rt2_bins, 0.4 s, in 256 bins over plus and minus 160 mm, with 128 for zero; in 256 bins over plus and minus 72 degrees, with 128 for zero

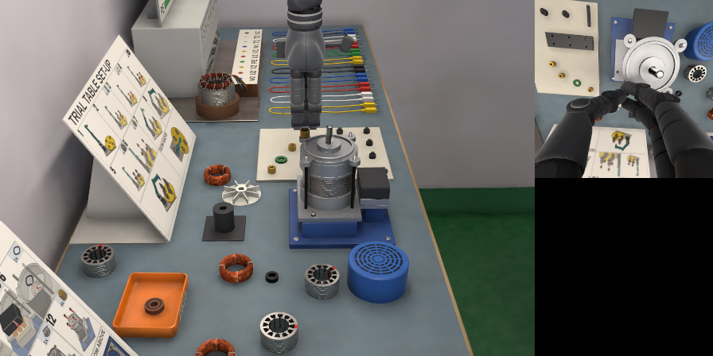R 723 -217 200, 0 0 -100, -37 93 0, 0, tips 0 -7 176, 15 6 178, -15 6 178. Base. Camera 383 782 727, 33 -78 -53, -93 -37 -3

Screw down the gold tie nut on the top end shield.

0 129 129 128 128 128 204 255 128 128 128 128 128 128 128 128 128 128 128 128
